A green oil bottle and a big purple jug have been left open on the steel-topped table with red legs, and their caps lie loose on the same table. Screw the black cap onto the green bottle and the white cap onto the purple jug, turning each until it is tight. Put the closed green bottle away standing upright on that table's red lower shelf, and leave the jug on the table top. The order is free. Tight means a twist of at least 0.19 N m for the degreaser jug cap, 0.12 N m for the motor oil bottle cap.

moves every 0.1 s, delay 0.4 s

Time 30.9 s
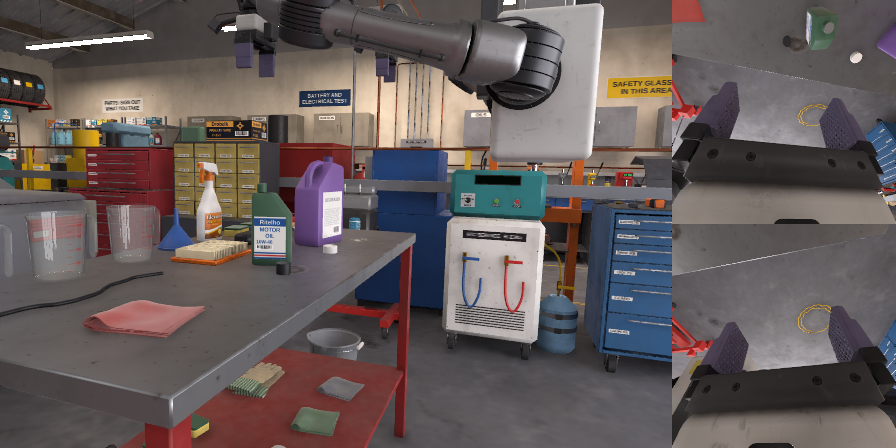C506 R540427629501600501532499595094e610418648 L453445526501600498533501594094e487433459

hold
B502500495
B507500481
B513500462
B519500447
B522501438
B523502436
B522502440
B518503451
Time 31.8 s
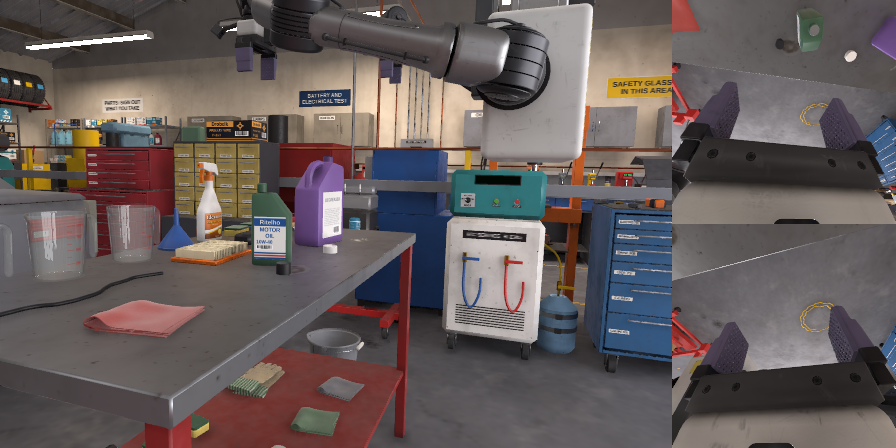C506 R546427634501600501539499592094e615418648 L452445539501600498540501592094e482433467

B511503467
B504501486
hold
hold
hold
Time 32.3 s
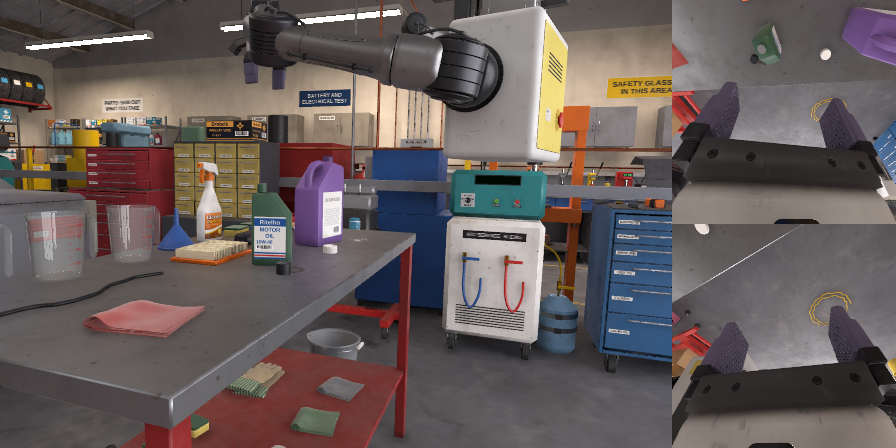C506 R564427648501600501557499582094e635418646 L452445574501600498558501581094e467433498

hold
hold
R499501499500500500476
R497503498e501496498
R494505496500501500500e500495498
R492507494500502500500e498495498
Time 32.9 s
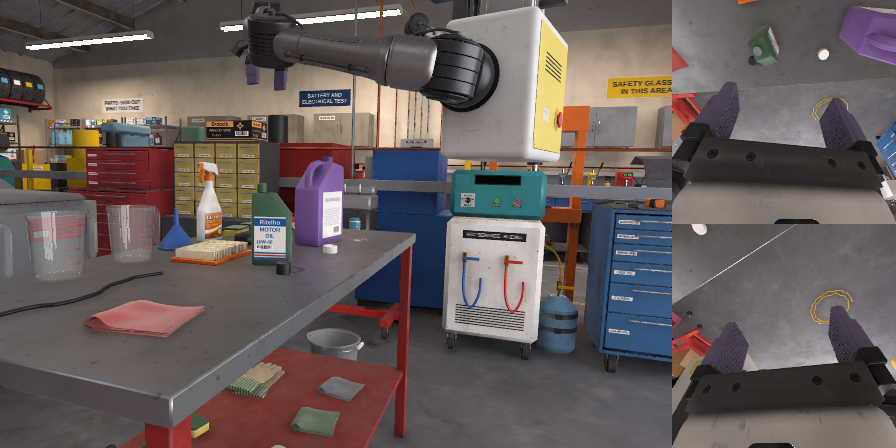C506 R565427648501600500558499581094e638418646 L453445575501600498559501581094e466433501

R489511491500502500500e496497500
R487513488500503500500
R484516486500503500500
R481519484500504500500
R478523481500504500500
